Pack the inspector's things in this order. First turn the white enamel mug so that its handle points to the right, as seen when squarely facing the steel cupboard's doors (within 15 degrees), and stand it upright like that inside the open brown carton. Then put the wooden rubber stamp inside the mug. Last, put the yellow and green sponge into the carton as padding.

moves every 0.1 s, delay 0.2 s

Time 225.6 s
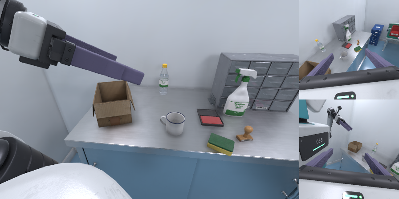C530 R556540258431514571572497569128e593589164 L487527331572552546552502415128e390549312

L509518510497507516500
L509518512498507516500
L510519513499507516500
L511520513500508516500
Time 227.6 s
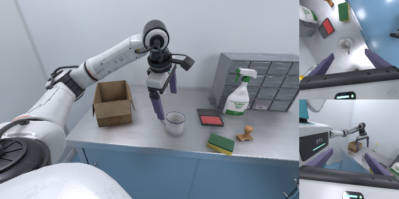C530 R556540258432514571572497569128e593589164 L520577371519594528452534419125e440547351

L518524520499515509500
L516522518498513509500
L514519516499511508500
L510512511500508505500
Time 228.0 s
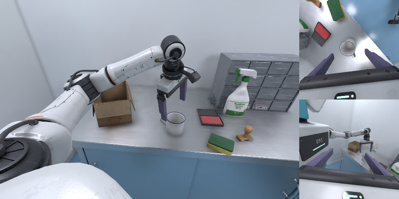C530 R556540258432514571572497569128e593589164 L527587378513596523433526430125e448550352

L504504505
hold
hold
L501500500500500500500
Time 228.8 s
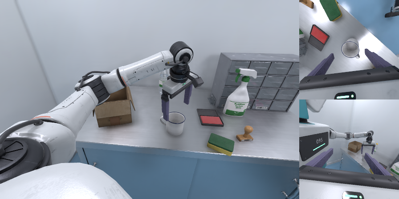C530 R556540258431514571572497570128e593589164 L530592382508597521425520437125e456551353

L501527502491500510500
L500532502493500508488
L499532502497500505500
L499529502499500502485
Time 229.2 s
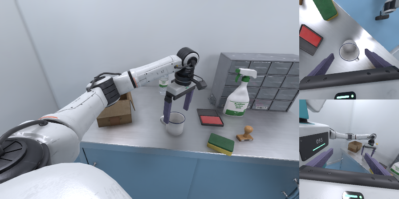C530 R555540258431514571572497569128e593589164 L530600383496599510424503435125e464552352

L498523502
L498516502
L499508501
hold
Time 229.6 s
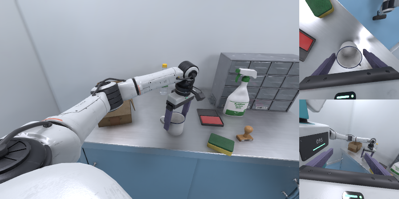C530 R556540258431514571572497569128e593589164 L530613384493599507424499435110e466557351

hold
L500500500501500499464
hold
L500500500500500500500
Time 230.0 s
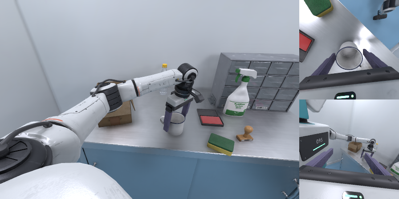C530 R556540258431514571572497570128e593589164 L530613384493599508424500435110e465557352

hold
hold
hold
L500497500
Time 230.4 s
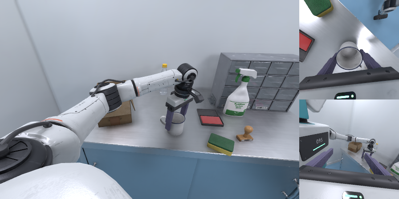C530 R556540258431514571572497570128e593589164 L530613384493599508424500435086e465557351

L500486500500499500500
L499474501500497500500
L493466502500492500500
L488465503500486500500e495479503
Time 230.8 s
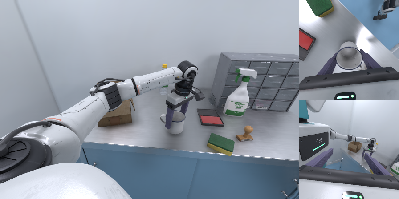C530 R556540258431514571572497570128e593589164 L530607384493599508425500434086e465555352

L485467504500483500500e491474503
L484470504500481500500e492473503
Re500500499 L485472504500481500500e493476501
L485473504500482500500e493478500
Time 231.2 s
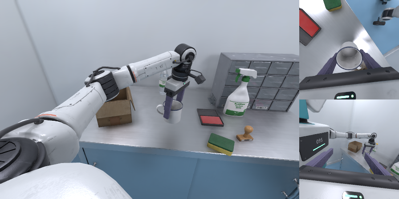C530 R556540258431514571572497570128e593589164 L524595385492599507441500420086e463547353

L485475504500482500500e492477499
L485476505500482500500e494478499
L485478504500482500500e492482498
L485481504500482501500e493482497
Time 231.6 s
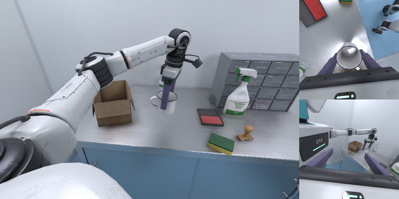C530 R556540258431514571572497570128e594589164 L517582388490599504469500405085e459535353

L485484504500482501500e494481497
L485485504500482500500e492485497
L485487504500482500500e492488497
L485489504500481500500e493492498
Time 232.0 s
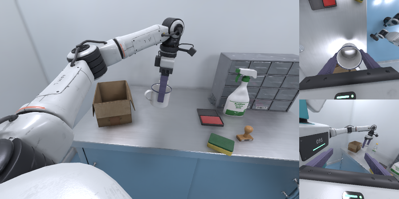C530 R556540258431514571572497570128e593589164 L511575389489599501493500400085e457529352

L486490504500481500500e493495498
L486491504500482500500e493494498
L485492505500482500500e493493498
L485493504500482500500e492496498
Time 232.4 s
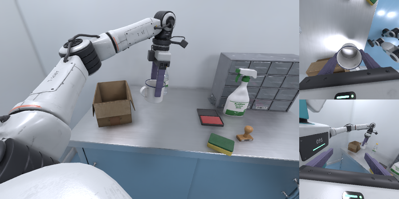C530 R556540258431514571572497570128e593589164 L504570391490599497525500403085e452524351

L485494504500482500500e493498499
L485495504500482501500
L486495504500482501500
L486496504500482500500
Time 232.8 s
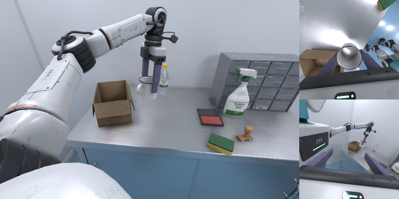C530 R556540258431514571572497570128e593589164 L497568393491599494551500414085e449523350

L486497504500482500500
L485497504500482500500
L486497505500482500500
L486498505500482500500
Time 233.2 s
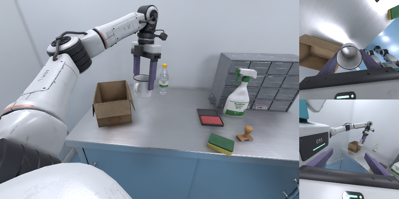C530 R556540258431514571572497570128e593589164 L491567395493599492573500431085e446524350

L486499504500482501500
L485499504501482500500
L485498504501482500500
L486498504500482500500e493497498
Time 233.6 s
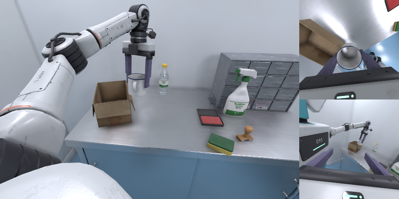C530 R556540258431514571572497570128e593589164 L485566397495599491589500454085e442525349

L486499505500481500500e492497497
L486500505500481500500
L485500504500482500500
L486499504500482500500
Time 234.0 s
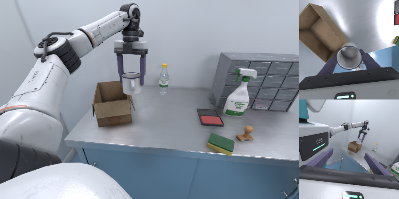C530 R556540258431514571572497570128e593589164 L478566399498599490598500481085e439524348

L486499505500482500500
L486500505500482501500
L486501505500482501500
L486502504500482500500
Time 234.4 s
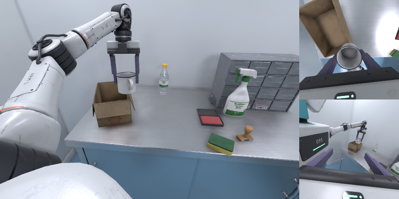C530 R556540258431514571572497570128e593589164 L472566401501599490600500509085e436525348

L485502504500482500500
L485502505500482500500
L486503505500482500500
L486504505500482500500
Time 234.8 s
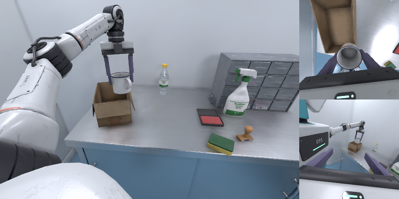C530 R556540258431514571572497570128e594589164 L467567403503599490594500533085e433527347

L486504505500482500500
L486504505500482500500
L486504505500482500500
L486504505500482500500
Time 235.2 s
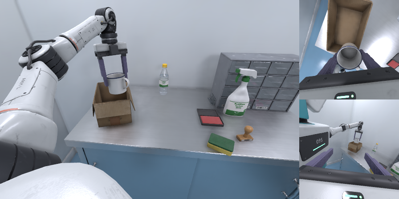C530 R556540258431514571572497570128e593589164 L460569405506599491580500561085e429529346

L485505505500481500500
L487504504500483500500
L492502502500491500500
L497500501500497501500
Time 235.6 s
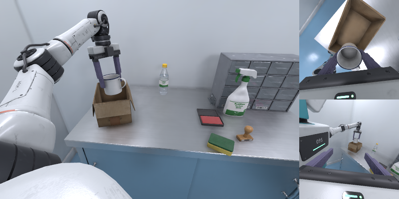C530 R556540258431514571572497570128e594589164 L454571407509599493560500580085e426531345

hold
hold
L495514503503496504500
L491529506505492507500
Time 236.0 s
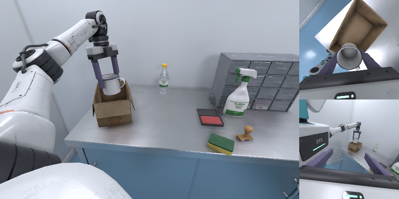C530 R556540258431514571572497570128e593589164 L453571408508599494558501582085e426531345

L493541505503494505500
L498547502
L500548500
L500545499
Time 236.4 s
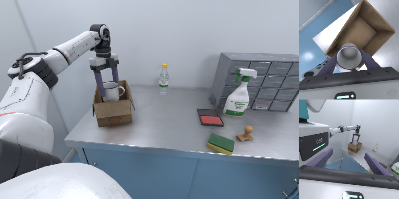C530 R556540258431514571572497570128e593589164 L450588410501600498551501586085e421537343

L500538500
L500531500
L500523500
L500516500
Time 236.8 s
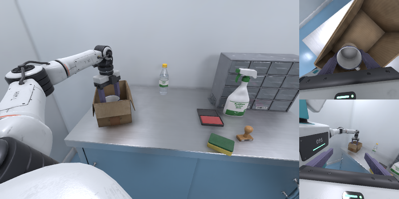C530 R556540258431514571572497570128e593589164 L450605410501600498551501586085e419541342

L500509499
L500504500501500500514
hold
hold
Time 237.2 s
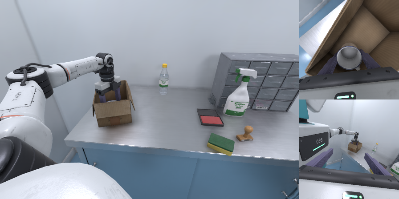C530 R556540258431514571572497570128e593589164 L450610410501600499551500586085e418541342

hold
hold
hold
hold
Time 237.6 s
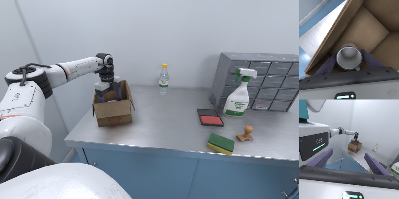C530 R556540258431514571572497570128e593589164 L450610410501600499551500586099e418541342

hold
L500485500
L499468500
L500456500501500500500
L501451500504500501500
L506452500508502502500
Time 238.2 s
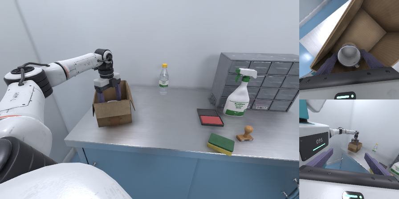C530 R556540258431514571572497570128e593589164 L450601410501600500551500586099e418540342

L512456499512505502497
L524468496513510502500
L534480493511513503500
L539486492509515502500
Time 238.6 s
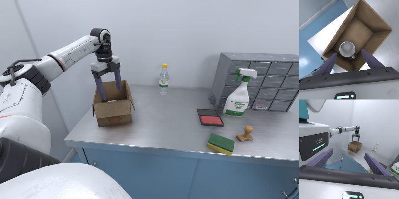C530 R556540258431514571572497570128e593589164 L454581409500599514556488582099e416540340

L540487491509516502497
L541489489509516501500
L543492488508516501500
L545496488506517501500
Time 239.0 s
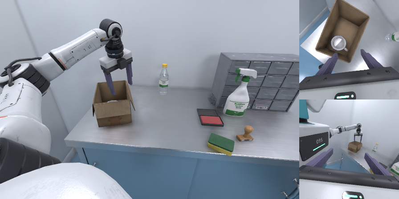C530 R555540258431514571572497570128e594589164 L471574406501596529574480565093e417539341

L546499488505517501496
L546502487504518501500e513492506
L547503486504518501500e514490506
L548505485503518501500
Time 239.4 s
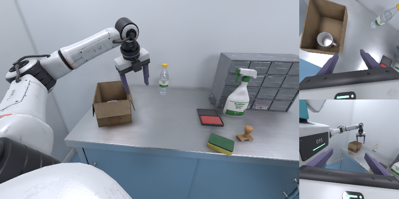C530 R556540258431514571572497570128e593589164 L491573400508592537588476542089e423536344

L548508485502518501496
L548510485502518501500
L548511485502518502500
L548512485502518502500
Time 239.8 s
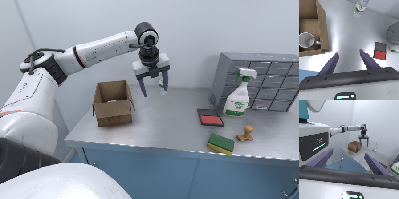C530 R555540258431514571572497570128e593589164 L509575395515591538595477518085e430533347

L549513485502518502496
L548513485503518502500e531492505
L548512484503518502500e533494504
L548511484503518502500e534497503
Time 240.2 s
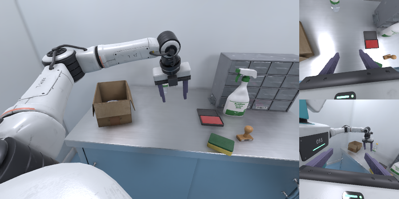C530 R556540258432514571572497569128e594589164 L533581387522591536597481488081e446529351

L548512484503518502496
L548511485503518502500
L548510485503518502500
L548508485504518501500
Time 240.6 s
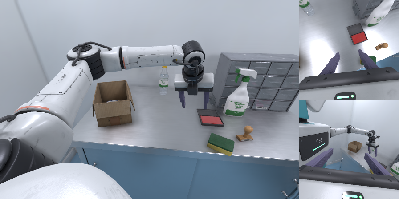C530 R556540258432514571572497569128e593589164 L554587380528590533591486461077e463529352

L548507484504518501496
L547507484505517501500
L548505485505517501500
L547504485505517501500
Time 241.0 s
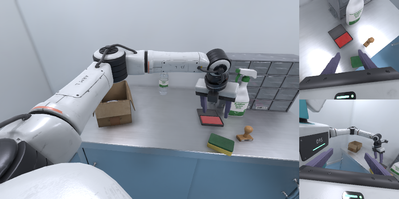C530 R556540258432514571572497569128e593589164 L573590374533590529579491440073e475530350

L545503485505517501497
L538502488505514500500
L528502491504510499500
L515501496502505499500
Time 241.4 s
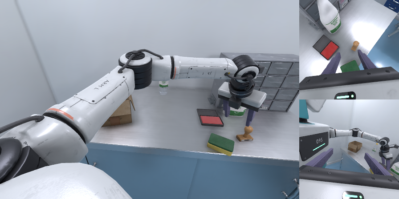C530 R555540258432514571572497569128e593589164 L595592366539588526559498419070e496533343

hold
hold
L500500500500500500500
L500500500
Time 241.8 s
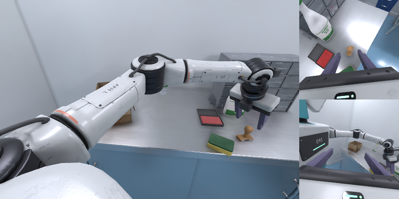C530 R556540258431514571572497569128e593589164 L601593365541588526553500415070e499533341

hold
L501501501
L507510504
L514520506500500500491
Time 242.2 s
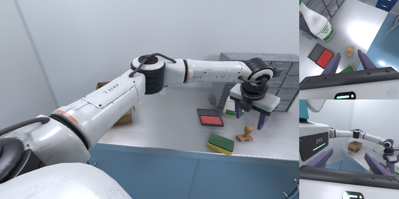C530 R556540258431514571572497570128e593589164 L601593365541588526553500415070e499533341

L516526507
L514525508500500500486
L510520507
L507515505501500499500
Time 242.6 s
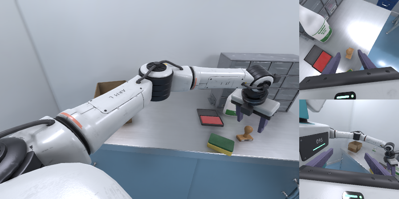C530 R555540258431514571572497570128e593589164 L607602367540588525553500415070e506540336

L504508502
L501502501
hold
hold
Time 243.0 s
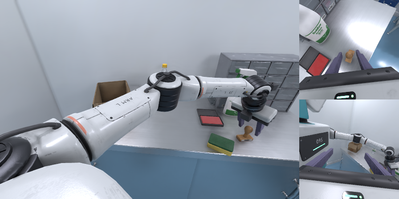C530 R556540258431514571572497570128e593589164 L609607369541587526553500415056e509542334

hold
hold
L500500500500500500462
hold
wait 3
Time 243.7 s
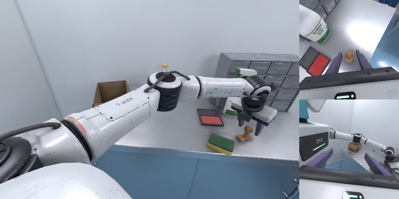C530 R556540258431514571572497570128e593589164 L609607369541587526553500415035e508542335

hold
L500493500
L500481500
L491471503500498500500
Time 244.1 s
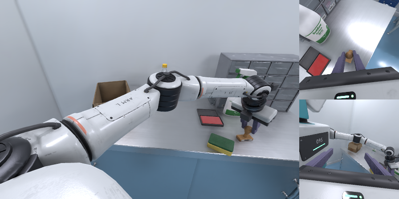C530 R556540258431514571572497570128e593589164 L609606369541587526553500415030e508542335

L476467507500495500500
L463468511500493500500e464476522
L457471512499492501500e460478520
L455474511499492501500e461481517
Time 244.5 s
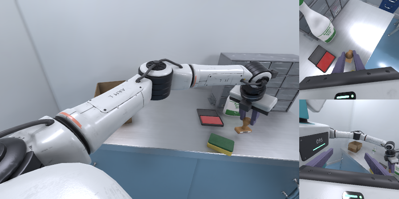C530 R556540258431514571572497570128e593589164 L600593372540587529559500419030e499534341

L454475512499491501500
L452477513499491501500
L451480513499490501500
L450483513500490501500
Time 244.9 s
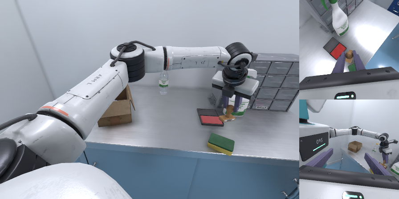C530 R556540258431514571572497570128e594589164 L580581377536587533568500427030e481526348

L449485514500490501500
L449486514499490500500
L449488514499490500500
L448490514500490501500
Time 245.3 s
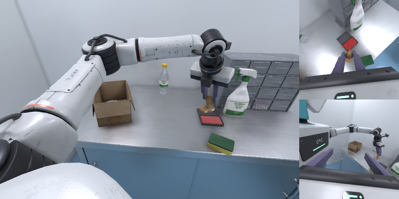C530 R556540258431514571572497570128e594589164 L558574383531587538579500438030e463524351

L448491514500490501500e462500498
L448492515500490501500
L447494514499490501500
L447494514499489501500
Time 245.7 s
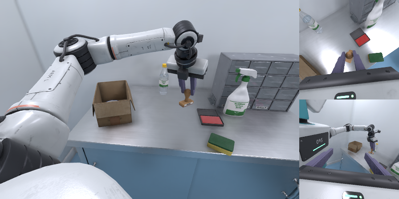C530 R556540258431514571572497570128e594589164 L539570388525587542586500449030e450525350

L448494514500489500500
L448494514500490500500
L448494513500490501500
L448494513500490501500
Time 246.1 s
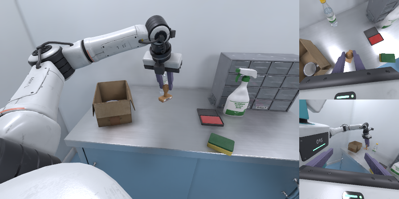C530 R556540258431514571572497570128e594589164 L513568395518587545593499464030e431530347

L448495513500489501500
L448496514500489501500
L448496514500490501500
L448496513500490500500
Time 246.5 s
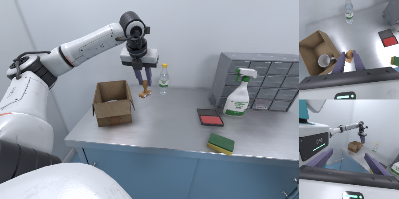C530 R556540258431514571572497570128e594589164 L490565401510587547598500480030e419536342

L447497513500490500500
L448498513500490501500
L450499513500490501500
L456499511500491500500
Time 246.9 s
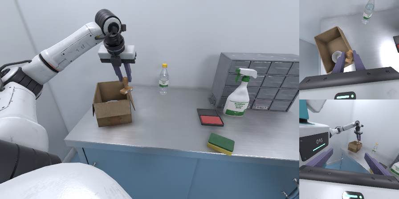C530 R556540258431514571572497570128e594589164 L467564407503588548600500494030e411542337

L464499509500493500500
L477499506501495501500
L491499502
hold
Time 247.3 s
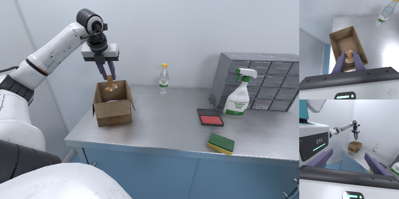C530 R556540258431514571572497570128e594589164 L451564411498588548600500505030e407545334

hold
hold
L500516501e498508496
L500532501
L500544500
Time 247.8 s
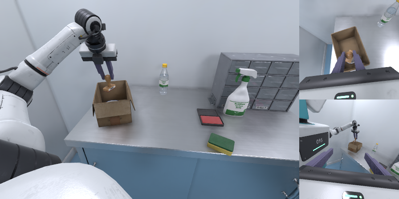C530 R556540258431514571572497570128e594589164 L451564411497587549600500505030e407545334

L500551499
L500550500
L500546500e492509490
L500540499e494509492
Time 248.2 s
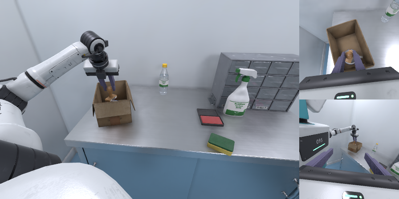C530 R556540258431514571572497570128e594589164 L451584411497587549600501506030e402551328

L500533500e496506494
L500525500
L500517500
L499510499
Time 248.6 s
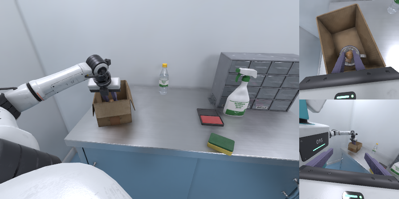C530 R556540258431514571572497570128e593589164 L451601411497587549600500505030e400554326

L500504499500500500515
L500501500500500500506
hold
L500501500
